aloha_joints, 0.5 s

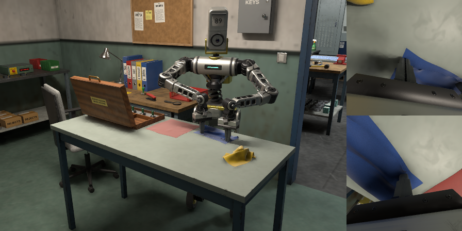R joints 79 9 -104 88 79 -74 40, 399 20 14, 0 0 -100, 67 -75 0, 0. L joints 59 38 -70 87 66 -88 34, 479 201 18, 0 0 -100, -19 -98 0, 2. Torso joints 465. Base. Camera 2089 550 680, -88 -37 -30, -39 92 -1
[1.021, 0.664, -1.224, 1.514, 1.153, -1.535, 0.592, 0.02, 1.378, 0.159, -1.821, 1.536, 1.381, -1.285, 0.700, 0.00, 0.465, 0.000, 0.000, 0.000]

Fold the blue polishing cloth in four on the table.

[1.010, 0.659, -1.230, 1.498, 1.144, -1.518, 0.576, 0.04, 1.376, 0.157, -1.822, 1.530, 1.382, -1.284, 0.696, 0.00, 0.464, 0.000, 0.000, 0.000]
